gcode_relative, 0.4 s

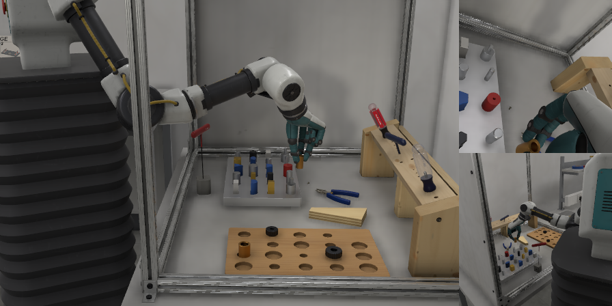R 521 -315 890, 0 0 -100, 87 49 0, 10, tips 16 34 124, 24 57 125, 6 59 125, -10 43 56, -22 42 51. Base. Camera -103 -1399 1315, 35 88 -32, 93 -38 -1

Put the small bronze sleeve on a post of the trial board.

G91 G1 X17.7 Y59.4 Z-1.6 A0.3 B-0.2 C15.2 S0.0
